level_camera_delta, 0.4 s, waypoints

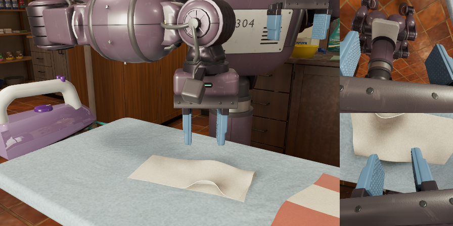R 54 184 468, 0 100 -1, -100 0 7, 41. L 271 41 683, 0 100 0, -99 0 -16, 94. Camera 1145, 0 30 95, 100 1 0

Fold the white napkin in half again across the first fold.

R456505560500558499527 L500500500
